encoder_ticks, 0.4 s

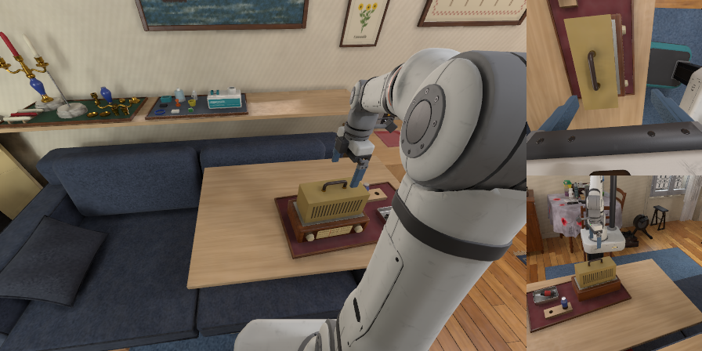R joints 12 8 105 0 67 67, 497 -97 336, 0 0 -100, -98 -19 0, 110. Torso joints 522. Base. Head 0 41. Camera 8 150 745, 75 0 -66, 0 -100 0
2190,2136,3243,2048,2812,2806,110,522,0,0,2048,2048,2518

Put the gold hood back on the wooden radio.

done
